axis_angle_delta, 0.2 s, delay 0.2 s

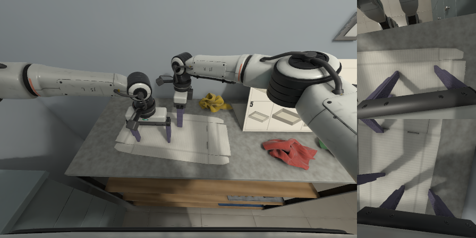R 548 -12 912, -5 1 -100, 99 -13 -5, 80. L 432 106 909, 0 0 -100, 4 100 0, 120. Base. Head 0 49. Camera 147 0 1357, 66 0 -75, 0 -100 0

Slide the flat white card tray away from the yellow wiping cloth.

right position: -0.4 0.1 0.5; rotation: 0.09 0.95 0.29 0.8; gripper: 8.0
left position: 0.1 0.0 -1.0; rotation: -0.08 0.00 1.00 0.8; gripper: 12.0
base: 0.0 0.0 0.0
head: 0.2 -0.1
